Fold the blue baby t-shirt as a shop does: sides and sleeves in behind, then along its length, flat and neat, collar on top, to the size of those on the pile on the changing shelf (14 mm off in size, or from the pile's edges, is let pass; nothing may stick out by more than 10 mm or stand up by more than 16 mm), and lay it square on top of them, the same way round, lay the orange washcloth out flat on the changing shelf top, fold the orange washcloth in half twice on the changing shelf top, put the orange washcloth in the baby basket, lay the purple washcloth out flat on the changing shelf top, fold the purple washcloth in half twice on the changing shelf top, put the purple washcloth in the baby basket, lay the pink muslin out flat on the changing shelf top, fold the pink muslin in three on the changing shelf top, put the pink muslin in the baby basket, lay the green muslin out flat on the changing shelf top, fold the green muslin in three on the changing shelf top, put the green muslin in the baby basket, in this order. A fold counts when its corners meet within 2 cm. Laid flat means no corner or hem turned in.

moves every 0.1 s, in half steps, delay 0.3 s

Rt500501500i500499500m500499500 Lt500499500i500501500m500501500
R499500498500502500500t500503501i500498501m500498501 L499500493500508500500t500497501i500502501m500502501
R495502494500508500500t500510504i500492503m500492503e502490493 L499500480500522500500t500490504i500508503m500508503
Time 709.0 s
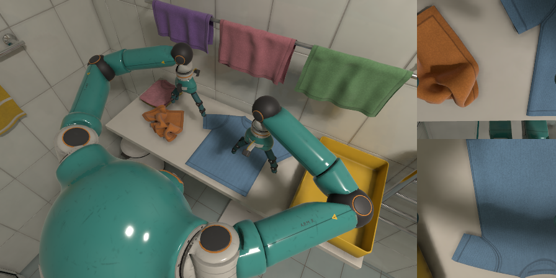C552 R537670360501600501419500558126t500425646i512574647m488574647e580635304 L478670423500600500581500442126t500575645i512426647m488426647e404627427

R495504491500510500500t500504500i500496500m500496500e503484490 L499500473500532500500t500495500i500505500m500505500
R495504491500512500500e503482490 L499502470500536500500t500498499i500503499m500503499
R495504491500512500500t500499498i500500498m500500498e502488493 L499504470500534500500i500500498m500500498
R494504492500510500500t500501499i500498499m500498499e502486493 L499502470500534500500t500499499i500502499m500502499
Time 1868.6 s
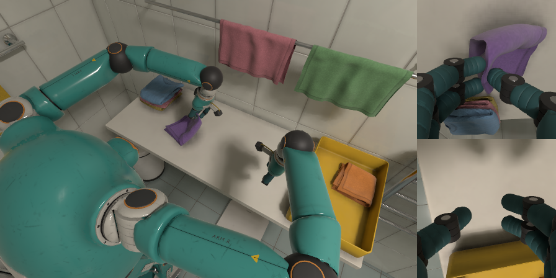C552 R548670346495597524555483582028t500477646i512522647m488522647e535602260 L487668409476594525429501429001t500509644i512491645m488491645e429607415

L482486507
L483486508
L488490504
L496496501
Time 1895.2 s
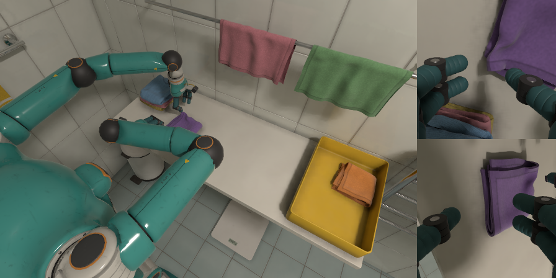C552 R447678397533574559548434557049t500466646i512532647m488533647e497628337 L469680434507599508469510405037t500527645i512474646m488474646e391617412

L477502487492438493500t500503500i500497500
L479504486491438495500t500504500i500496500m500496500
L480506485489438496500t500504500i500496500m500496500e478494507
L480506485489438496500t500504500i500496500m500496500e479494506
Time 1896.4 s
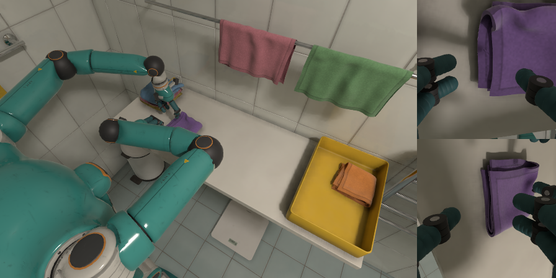C552 R447678397533574559548434557049t500466646i512532647m488533647e497628337 L458682427510599503574494433055t500537645i512464646m488465646e377615417

R506496469t500497500i500503500m500503500 L491502495503528500500t500497500
R507496467 L490504490503534500500t500497500i500502500
R505498468t500497500i500503500m500502500 L490504487503536500500t500493499i500506500m500506500
R507500474m500502500 L490504487498536501500t500498500i500501500m500501500
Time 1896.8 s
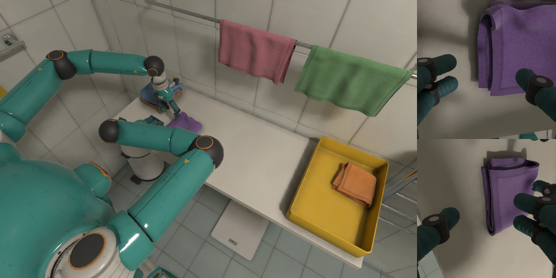C552 R447678395533574559548434557051t500465646i512534647m488534647e498628337 L457682427510600502571495430054t500536645i512465646m488465646e377615417

R508500478t500498500i500503500m500502500 L490506490494534502500t500494499i500505499m500504499
R508502481500498500500m500502500 L490508487491532505500t500501500i500501500m500501500
R506502482t500498500m500502500e509492493 L490508485491534505500t500501500i500499500m500500501
R506502482m500502500e508490494 L492508483490534503500i500500501m500500501
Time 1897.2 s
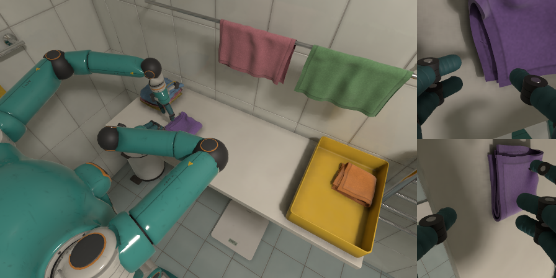C552 R448677388532574559548434557057t500462646i512536647m488536647e500628334 L455683424510600501551496414044t500530645i512469646m488470646e375616418

R506502485t500498500i500502500m500502500 L492508486491534502500i500499500
R506502488m500502500 L493510488491534502500t500497500i500503500m500503499
R505502491500498500500t500498500i500503500m500502500 L494512489490534503500t500498501m500502500
R504500492t500498500m500502500 L497512492490534503500t500497500m500503500
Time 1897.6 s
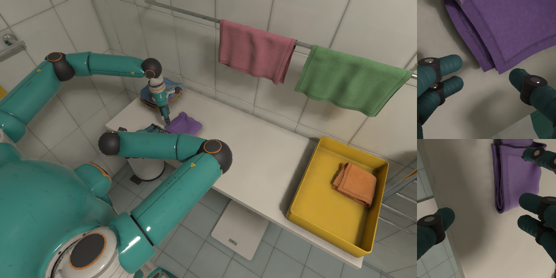C552 R450678384532574559548433557060t500461646i512538647m488538647e503627333 L453685421506599492528491404044t500530645i512470646m488470647e374618418

R503500495 L499514496492532503500t500499500m500501500
R500500497 L499516498494520502500
L499518498498506501500t500501500
L500520500
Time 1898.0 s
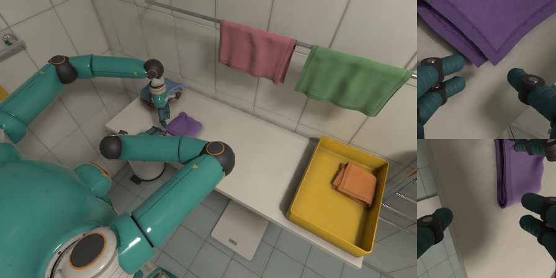C552 R451678382531574560547433558065t500458646i512541647m488540647e504627331 L451687419501599483500483401039t500528645i512472646m488473647e377622418

L500520500
L500518500
L500516500
L500514500
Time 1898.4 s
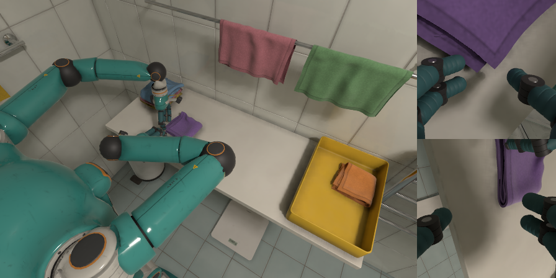C552 R451678382531574559547434558066t500458646i512541647m488541647e504627331 L451691418499598482494482402039t500529645i512472646m488473647e378624417

L500512500
L500510500
L500508500
hold
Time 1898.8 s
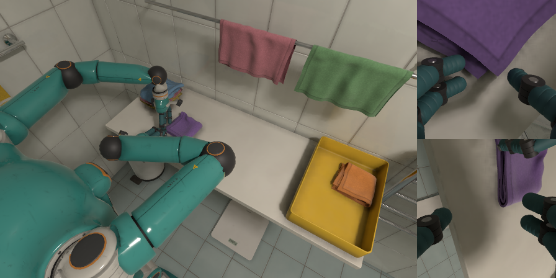C552 R451678382531574559547434558066t500458646i512541647m488541647e504627331 L451695418499598482495482402039t500529645i512472646m488473647e378626417

hold
hold
L499502498498498501500t500498500i500501501m500502500
L499502498497496500500t500493499i500505500m500505499
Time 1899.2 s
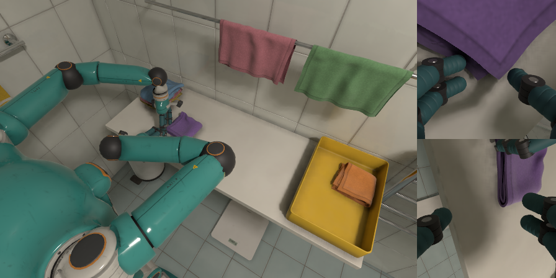C552 R451678382531574559547434558066t500458646i512541647m488541647e504627331 L451696418499598482495482402039t500529645i512473646m488473647e378626417

L499502498497496500500t500487496i500509498m500510497
L499502498497496500500t500483495i500513497m500513497
L498502497497496500500t500489497i500509498
L499500498497494500500t500497500i500504500m500504500
L499500498t500503502i500499501m500499501
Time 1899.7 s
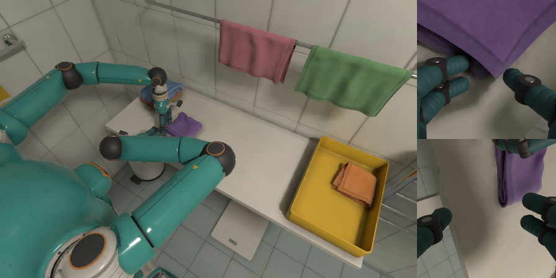C552 R451678382531574559547434558066t500458646i512541647m488541647e504627331 L451696418500598481497481402023t500519643i512479645m488480645e378627417

L499500498498496501500t500508503i500495502m500494502
L499500498497494500500t500510503i500493502m500492502
L499500498497496500500i500493502
L499500498498498501500m500496501
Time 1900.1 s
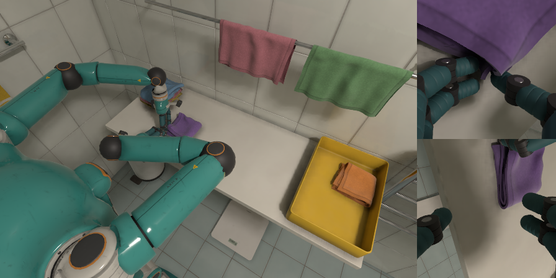C552 R451678382531574559547434558066t500458646i512541647m488541647e504627331 L451696418501598480500480402012t500514643i512485645m488485644e377627418

Lt500502501i500495502
Li500496501
Li500496501
Lt500501500i500494501m500498500
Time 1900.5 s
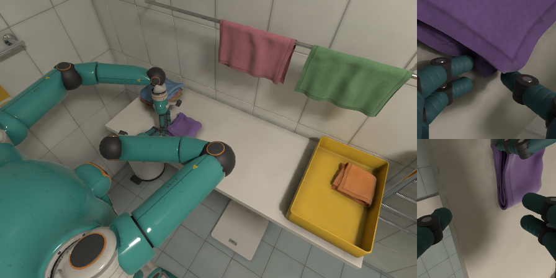C552 R451678382531574560547433558066t500458646i512541647m488541647e504627331 L451696417501598478503478402027t500523645i512479646m488478646e377627418

L500496500
L499490498t500503500i500493501m500497500
L499488498
L499486498502498499500t500503500i500496500m500497500
L503480500507490499500i500500499
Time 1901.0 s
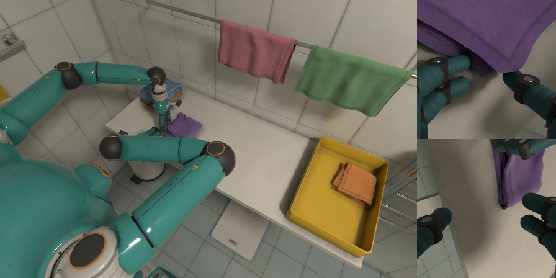C552 R451678382531574559547434558066t500458646i512541647m488541647e504627331 L450695417501598478503478402033t500525646i512474647m488476646e377626418

L505476503517480502500t500504500i500499499m500496500
L508474507521476501500t500503500m500497500
L510474510521474501500t500504500i500497500m500496500e506464498
L512476511522474503500i500498500
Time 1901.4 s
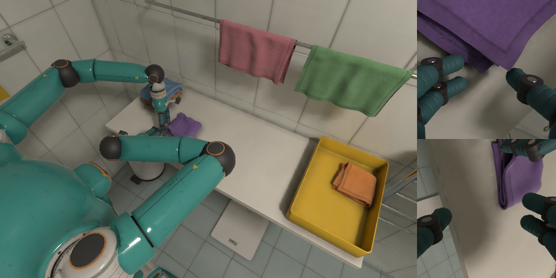C552 R451678382531574559547434558066t500458646i512541647m488541647e504627331 L451691417502598482508482402038t500528646i512472647m488473646e376625418

L512480508521474501500t500503500i500497500m500497500
L509486508512472498500i500498500
L509488511502470496500t500502500i500498500m500497500
L509490511498468494500t500502500m500498500
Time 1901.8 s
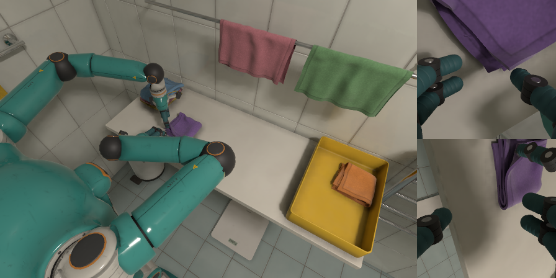C552 R451678382531574559547434558066t500458646i512541647m488541647e504627331 L453686420502600499527499404045t500532646i512469647m488469646e377617418

L509490511498468494500t500503500i500497500m500497500
L507492509498468494500t500502500i500498500m500498500
L509492508498468494500t500503500i500497500m500497500
L507494509498468494500t500502500m500498500
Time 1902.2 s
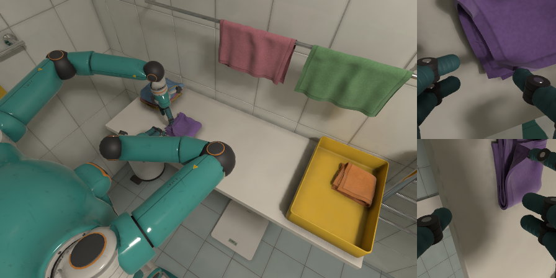C552 R451678382531574559547434558066t500458646i512541647m488541647e504627331 L455684422505600502551499414051t500535646i512467646m488467646e377615417

L507496509498470494500
L505500506499480496500
hold
hold
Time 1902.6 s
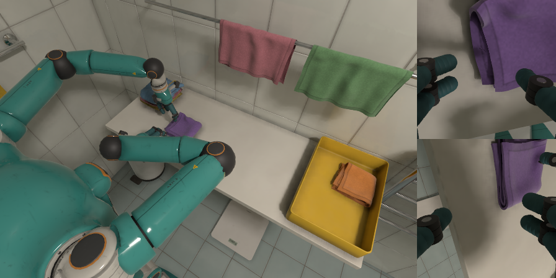C552 R451678382531574560547434558066t500458646i512541647m488541647e504627331 L457682424509600502570495428056t500537646i512464646m488464646e377615417

hold
L504512492498496504500t500495500i500505500m500505500
L506522485497492505500t500491500i500509500m500509500
L508526484496490508500t500497500i500502500m500502500
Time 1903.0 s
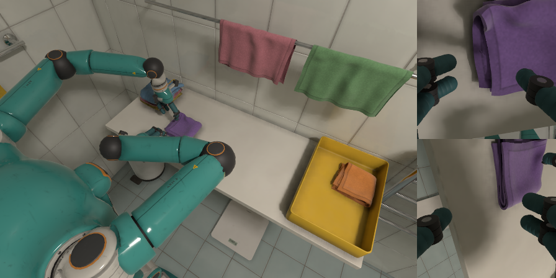C552 R451678382531574559547434558066t500458646i512541647m488541647e504627331 L457682424510599503572495431056t500537646i512464646m488464646e377615417

L507524487496490508500t500491498i500507499m500507499
L504522489498490507500t500493500i500506500m500506500
L502520493497490505500t500497500i500501500m500502500
L503518498t500492498i500506499m500506499
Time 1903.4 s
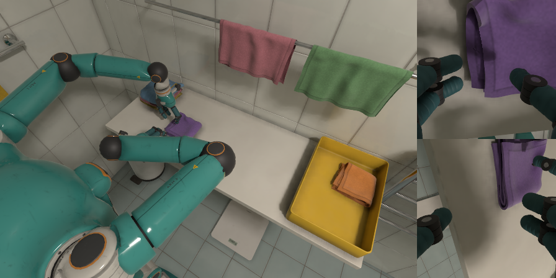C552 R451678382531574559547434558066t500458646i512541647m488541647e504627331 L459687421504600500577497436043t500530645i512470646m488470646e382618416

L502518499498498501500t500497500i500503500m500503500
L500514500t500497501i500504501m500504501
L500512500t500499502i500503501m500503501
L500510500t500500501i500501500m500501500
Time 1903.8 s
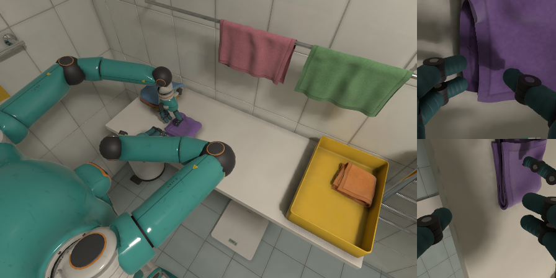C552 R451678382531574559547434558066t500458646i512541647m488541647e504627331 L459691420502600499580498440028t500522644i512476646m488476646e384620415

L500510500t500491497i500507498m500507498
Lt500499500i500503500m500502500
Lt500494498i500504499m500504499
Lt500504501i500499501m500499501
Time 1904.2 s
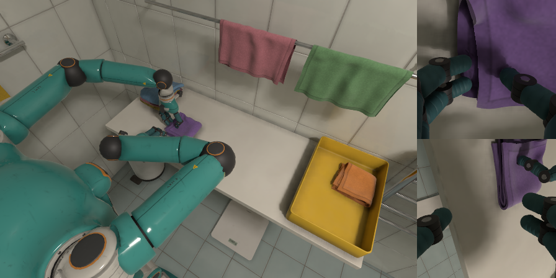C552 R451678382531574559547434558066t500458646i512541647m488541647e504627331 L459694420502600499580498440023t500520645i512479646m488480646e384621415

hold
Lt500503501
Lt500496499i500502499m500502499
L502500499t500492498i500505498m500505498
L503500498t500489496i500508497m500508497
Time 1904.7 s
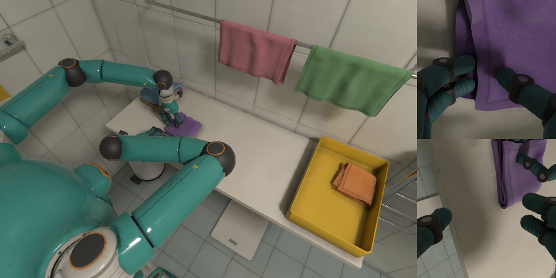C552 R451678382531574559547434558066t500458646i512541647m488541647e504627331 L459694420502600499580498440022t500520645i512481647m488481647e384622415

hold
L504500499t500494498i500505499m500505499
Lm500503500
L503500498499500498500t500498500i500503500
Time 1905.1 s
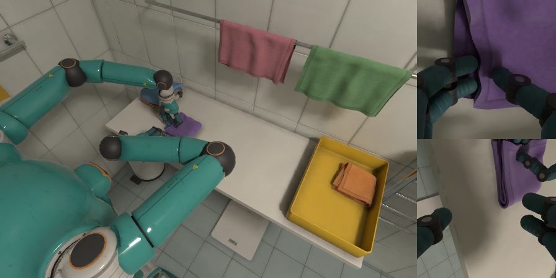C552 R451678382531574559547434558066t500458646i512541647m488541647e504627331 L459694420502600499580498440008t500511642i512486644m488486644e384622415

Lt500498500i500503500m500503500
L503502498t500498500i500503500
Lt500497500m500503500
L503500498i500503499m500503499
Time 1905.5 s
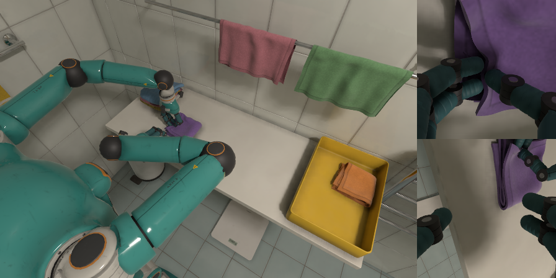C552 R451678382531574559547434558066t500458646i512541647m488541647e504627331 L460694420502600498580497440000t500507641i512490644m488490644e385622415

L503500498t500496499m500504499
Li500503500
Li500503500
L502500499t500496499m500505499
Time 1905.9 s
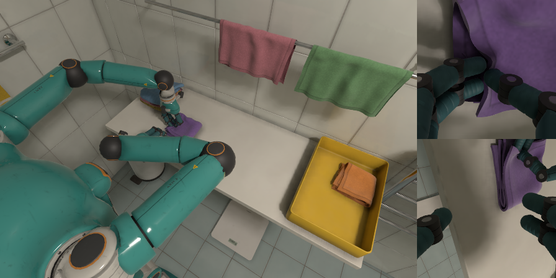C552 R451678382531574559547434558066t500458646i512541647m488541647e504627331 L461694419502600498580497440000t500506642i512492644m488491645e385622415

Li500503499
L502500499t500495498i500504499
L502500499m500506498
hold
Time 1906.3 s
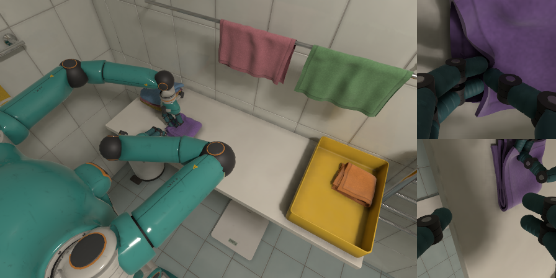C552 R451678382531574559547434558066t500458646i512541647m488541647e504627331 L461694419502600498580497440000t500506643i512493645m488491645e386622414

Lt500494498
Li500504499
hold
Li500505498
L500500500t500494497m500507497
L500494500
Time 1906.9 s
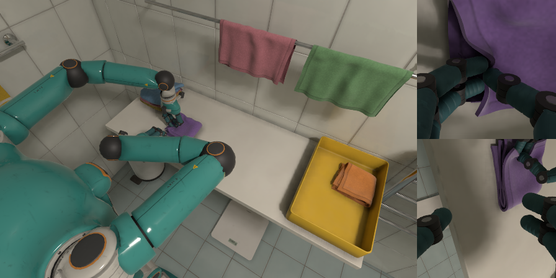C552 R451678382531574559547434558066t500458646i512541647m488541647e504627331 L461694419502600498580497440000t500505643i512493645m488491646e386622414

L501488502
L502488503
L501492504
L500496503
L499498506
L499500506
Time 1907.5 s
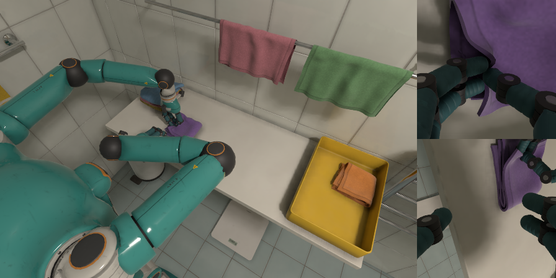C552 R451678382531574559547434558066t500458646i512541647m488541647e504627331 L461692419502600498580497440000t500505643i512493645m488492646e386621414

L499500506
L499502508
L499502508
L499502508
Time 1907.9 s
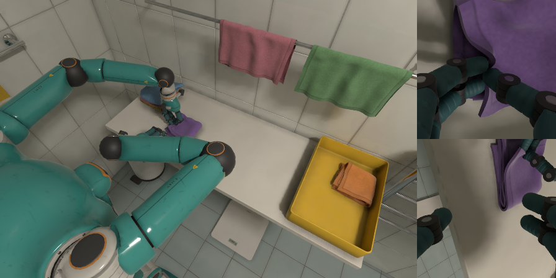C552 R451678382531574559547434558066t500458646i512541647m488541647e504627331 L461691420502600498580497440000t500505643i512493645m488492646e386621414

L498502507
L498502504
hold
hold
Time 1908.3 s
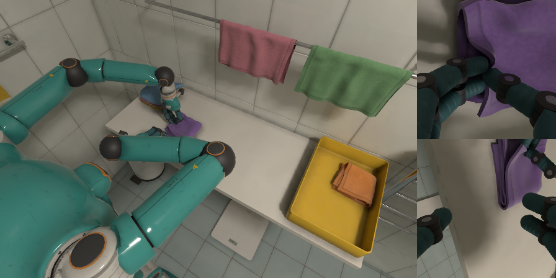C552 R451678382531574559547434558066t500458646i512541647m488541647e504627331 L461692422502600498580497440000t500505643i512493645m488492646e386621414

L499504498
L498508497
L496508498
L497506500m500506498
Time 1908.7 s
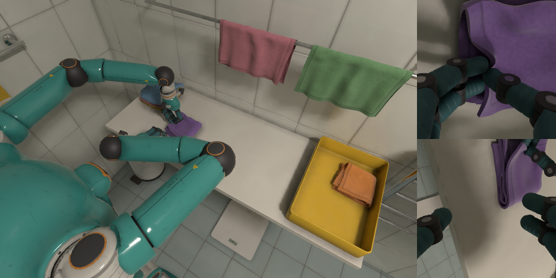C552 R451678382531574559547434558066t500458646i512541647m488541647e504627331 L461692422502600498580497440000t500505643i512493645m488492646e385621414

L497504502t500497499i500502500m500504499
L497502502t500504501i500497501m500499500
L495500504t500510502i500492502m500494501
L492500503t500509502i500493501m500495501
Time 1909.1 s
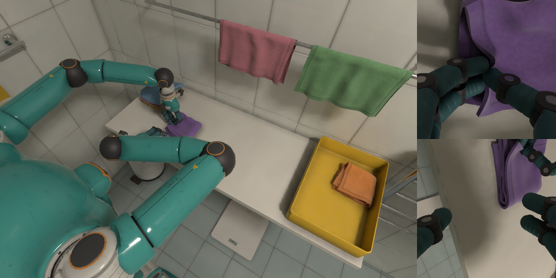C552 R451678382531574559547434558066t500458646i512541647m488541647e504627331 L460693422502600498580497440000t500505643i512493645m488491646e385622415

L494498505t500511501i500491500m500492500
L494498505t500505500i500496500m500496500
L492498506t500505500i500495500m500494500
L492498506t500504500i500496500
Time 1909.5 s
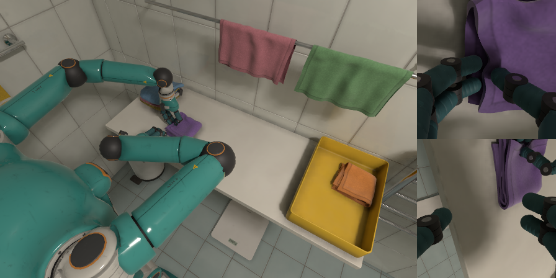C552 R451678382531574559547434558066t500458646i512541647m488541647e504627331 L459693423502600498580497440010t500514645i512487646m488487647e384622415

L492496506t500504500i500496500m500496500
L492496503t500504500i500496500m500496500
L497492502502504499500t500505500i500495500m500495500
L500490500503506498500i500495500
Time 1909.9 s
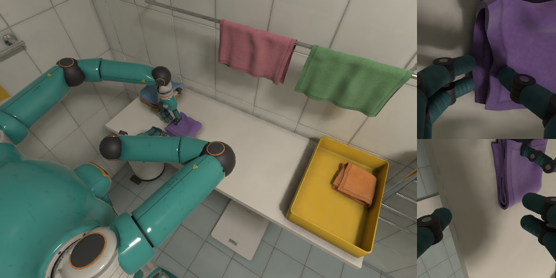C552 R451678382531574559547434558066t500458646i512541647m488541647e504627331 L457693424502600498580497440024t500521645i512481646m488480647e382621416

L500484500503508495500t500506500i500493500m500494500
L500482500503508495500t500504500i500496500
L500476500503508495500t500507500i500493500m500493500
L500472500503508495500t500504500i500496500m500496500
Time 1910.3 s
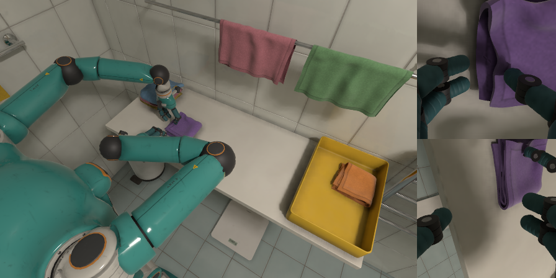C552 R451678382531574559547434558066t500458646i512541647m488541647e504627331 L457690424505600500577496436035t500527645i512475646m488475647e380620417

L502468499503508495500t500507500i500492500m500492500
L502470499502506496500m500494500
L500480500502504499500i500496500
L500494500500502500500
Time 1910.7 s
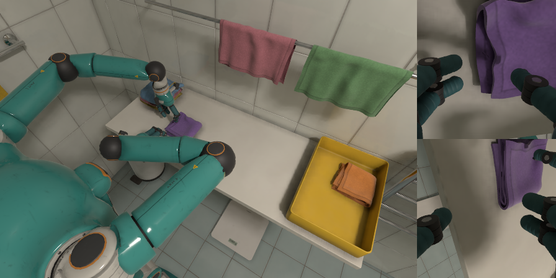C552 R451678382531574560547434558066t500458646i512541647m488541647e504627331 L457685424509600502573495432048t500533645i512468646m488468647e377617417

hold
hold
L496514495495494497500t500496500i500504500m500504500
L494528492489488496500t500497500i500502500m500502500
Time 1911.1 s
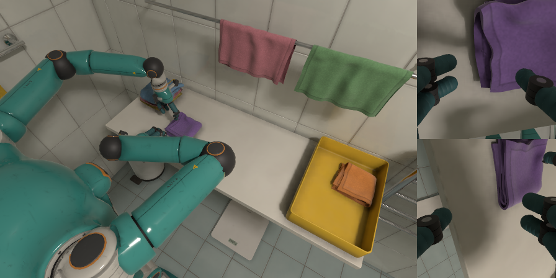C552 R451678382531574559547434558066t500458646i512541647m488541647e504627331 L457682424510600503572495430055t500537645i512465646m488464647e377616417

L492532493486486496500t500494499i500505499m500505499
L495526497486486496500t500494500i500506500m500507500
L494524499488484494500i500504500m500504500
L496522498488486494500t500497500m500503500e488512504
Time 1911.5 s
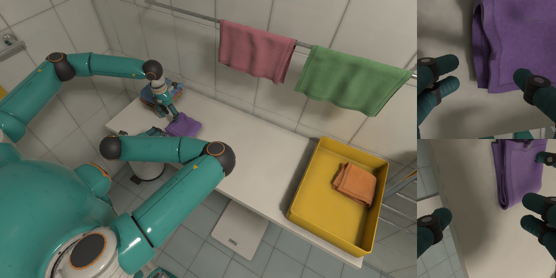C552 R451678382531574559547434558066t500458646i512541647m488541647e504627331 L456686423511599498575490435050t500534645i512467646m488466647e375618418

L497520500492492496500t500498500i500502500m500503500
L500516500t500496500i500504500m500505500
L500514500t500496500
L500514500t500496500i500504500m500505500
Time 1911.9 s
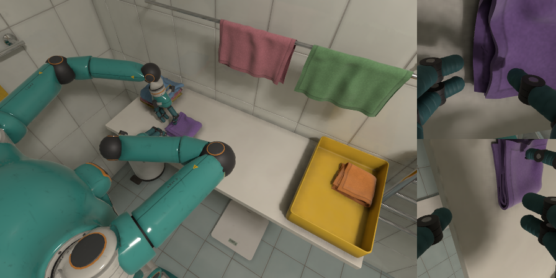C552 R451678382531574559547434558066t500458646i512541647m488541647e504627331 L455691423516598490581481445039t500528645i512471646m488472646e372622419

L500512500i500504500
L500508500t500498500i500502500m500502500
L500504500t500493498i500504499m500505499
Lt500499500i500501500m500501500
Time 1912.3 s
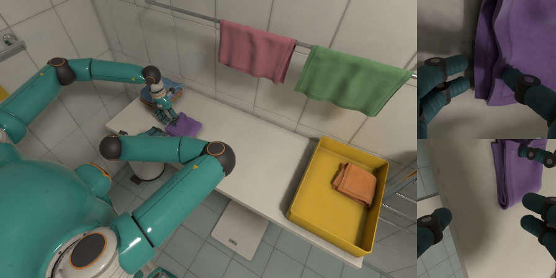C552 R451678382531574560547433558066t500458646i512541647m488541647e504627331 L455694423516598490581481445031t500524645i512476646m488477646e373623419

Lt500496499i500503499m500504499
Lt500503502i500500501m500498501
Lt500501501i500501501m500500501
L502500499t500498500i500501500m500502500
L503500498499500498500t500492497i500505498m500507498
L503500498498500497500t500489496i500508498m500509497
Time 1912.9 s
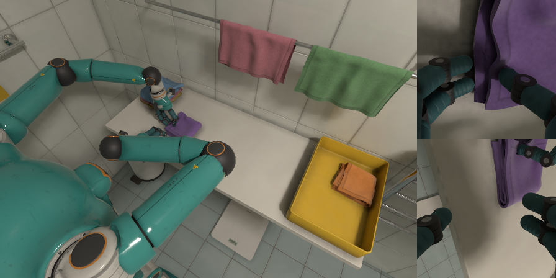C552 R451678382531574559547434558066t500458646i512541647m488541647e504627331 L455695423516598490581481445025t500521645i512479646m488480646e373624419

L502500499498500497500t500491497
L502500499498500497500t500494498i500505499m500505499
L503500498t500496499i500504499m500504499
L503500498498500497500t500497500
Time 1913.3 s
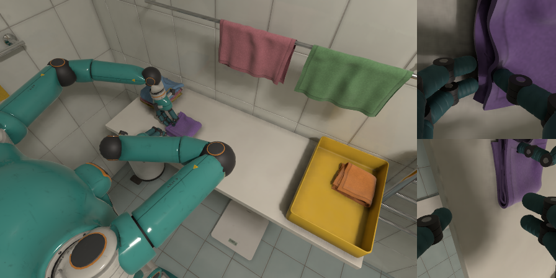C552 R451678382531574559547434558066t500458646i512541647m488541647e504627331 L456695422517598488581479445009t500512642i512485645m488487644e372624419

L503500498t500497500i500503500m500503500
L503500498498500497500m500503500
Lt500497500i500503500m500503500
L502500499498500497500t500497499m500504499
